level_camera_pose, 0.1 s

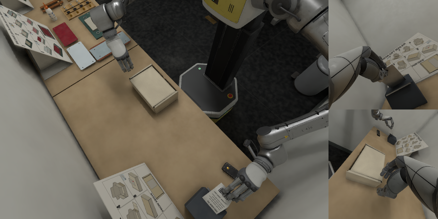R -222 706 567, 4 100 0, 44 -2 -90, 40, tips 14 23 134, 25 79 135, 7 79 135, -11 80 131. L 192 705 -21, -64 53 -55, 40 85 35, 0, tips 18 -47 133, 25 -57 135, 6 -57 135, -11 -51 129. Base. Camera 1654, -5 91 40, 100 5 0
R445676392504600500544498410040t500500500i500500500m500500500r500500500 L548676245436553445540585535000t500500500i500500500m500500500r500500500 B500500500

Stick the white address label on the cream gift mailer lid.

R446676390504600500544498410040t499500500 L547674246t499476488i497516493m499510495
